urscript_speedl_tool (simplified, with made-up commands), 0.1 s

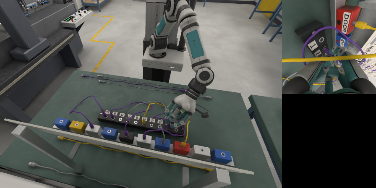R 139 552 309, -53 70 -48, -81 -59 3, 25, tips 0 23 110, 14 -4 147, -16 -18 82, -9 11 147, -23 -8 146. Base. Camera 619, 0 75 66, 100 0 0

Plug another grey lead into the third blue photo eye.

speedl(in_tool([-0.048, 0.005, -0.224, 0.04, 0.19, -0.68]), a=5)
rq_move(213)
set_thumb([0.000, 0.000, 0.000])
set_index([0.000, 0.000, 0.000])
set_middle([0.000, 0.000, 0.000])
set_ring([0.000, 0.000, 0.000])
set_little([0.000, 0.000, 0.000])
set_base([0.000, 0.000, 0.00])
